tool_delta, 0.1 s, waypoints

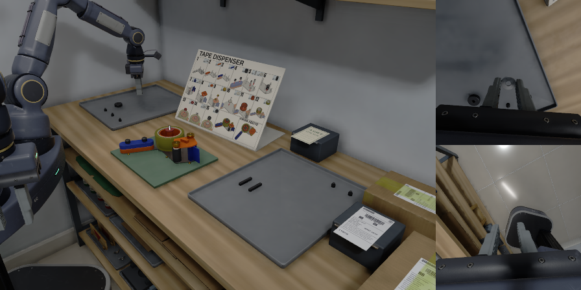R -329 376 447, 0 100 0, -94 0 -34, 30. L -327 501 1405, 0 100 0, 15 0 -99, 25. Base. Camera 607, 0 47 88, 100 0 0

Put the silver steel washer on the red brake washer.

R500500500500500500500 L542627479499500500495 B500500499
